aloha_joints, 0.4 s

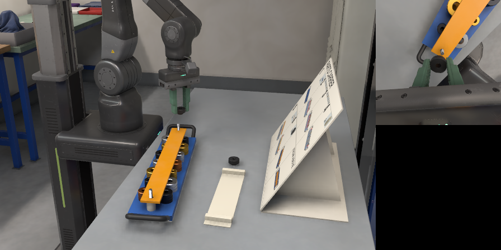R joints 14 8 120 1 51 -147, 300 -123 121, 0 1 -100, -74 -68 -1, 28. Torso joints 416. Base. Camera 629 -1321 584, -23 89 -38, 97 24 -1
[0.237, 0.146, 2.100, 0.013, 0.895, -2.561, 0.25, 0.416, 0.000, 0.000, 0.000]

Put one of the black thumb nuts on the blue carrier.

[0.264, 0.199, 2.133, -0.003, 0.814, -2.620, 0.00, 0.416, 0.000, 0.000, 0.000]
